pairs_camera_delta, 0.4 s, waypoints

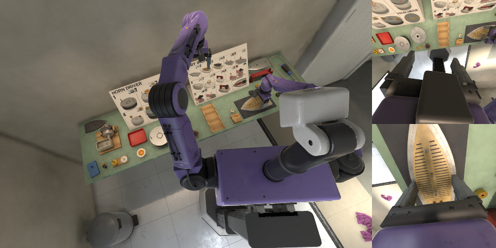R 500 -156 1229, 10 42 90, -36 -83 43, 85. L 51 -268 831, 9 42 90, 100 -7 -6, 94. Base. Camera 1108, -9 -42 -90

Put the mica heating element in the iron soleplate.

R: position x=+0 y=-2 z=-5 rotation rx=-0.1 ry=+0.0 rz=+0.0 grip=+9 | L: position x=+0 y=+7 z=+4 rotation rx=+0.2 ry=+1.1 rz=+2.3 | base forward=+0 left=+0 turn_left=+0.0
